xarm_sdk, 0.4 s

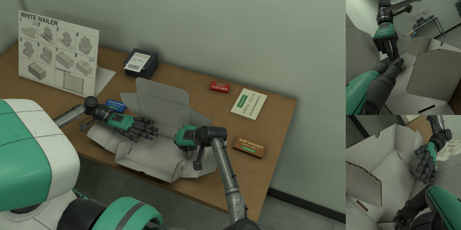R 507 -107 62, 31 1 -95, -5 100 0, 0, tips 14 40 124, 24 50 126, 6 52 124, -10 42 56, -22 42 51. L 478 103 13, -8 -48 -87, -15 87 -47, 29, tips 55 -104 74, 27 -143 97, 4 -153 102, -17 -146 96, -40 -127 77. Base. Camera -136 -429 1094, 56 33 -76, 44 -90 -6
right.set_servo_cartesian([507.5, -107.3, 62.2, -179.9, 18.2, -177.1])
right.set_gripper_position(0)
right.move_thumb(14.5, 39.7, 123.8)
right.move_index(23.8, 50.4, 125.6)
right.move_middle(5.7, 51.8, 123.8)
right.move_ring(-10.3, 42.0, 56.2)
right.move_little(-22.0, 41.5, 51.2)
left.set_servo_cartesian([477.8, 102.6, 12.8, -151.8, -8.2, -174.3])
left.set_gripper_position(257)
left.move_thumb(55.5, -104.1, 74.2)
left.move_index(26.9, -143.1, 97.2)
left.move_middle(4.0, -153.2, 102.2)
left.move_ring(-17.4, -146.5, 96.0)
left.move_little(-40.2, -127.2, 77.3)
base.move(0.0, 0.0, 0.0)

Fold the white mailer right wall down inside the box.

right.set_servo_cartesian([507.6, -108.4, 56.6, -179.8, 17.9, -177.0])
right.move_thumb(20.9, 79.2, 100.0)
right.move_index(17.6, 28.5, 113.8)
right.move_middle(4.2, 35.3, 113.4)
right.move_ring(-10.7, 42.3, 56.0)
right.move_little(-21.4, 40.8, 51.7)
left.set_servo_cartesian([429.2, 103.0, 52.2, -151.9, -10.6, -174.7])
left.set_gripper_position(259)
left.move_thumb(55.1, -103.8, 74.2)
left.move_index(26.7, -143.3, 96.5)
left.move_middle(4.2, -152.8, 102.4)
left.move_ring(-17.4, -146.0, 96.8)
left.move_little(-39.8, -123.7, 84.0)
base.move(-0.1, -0.1, 0.0)
